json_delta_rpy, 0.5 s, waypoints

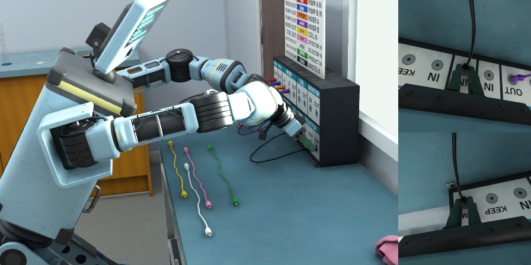R 741 -41 920, 65 0 -76, -1 100 -1, 13. L 742 132 920, 65 0 -76, 0 100 0, 14. Base. Camera 213 -1647 1540, 11 94 -32, 99 -13 -6

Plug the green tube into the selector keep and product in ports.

{"right": {"position": {"x": -1.9, "y": -0.7, "z": 0.1}, "rotation": {"roll": 0.1, "pitch": -0.1, "yaw": -0.3}, "grip": 0.22}, "left": {"position": {"x": -1.6, "y": 0.1, "z": 1.1}, "rotation": {"roll": 0.1, "pitch": 0.0, "yaw": 0.1}, "grip": 0.22}, "base": {"forward": -0.3, "left": -0.3, "turn_left": 0.0}}
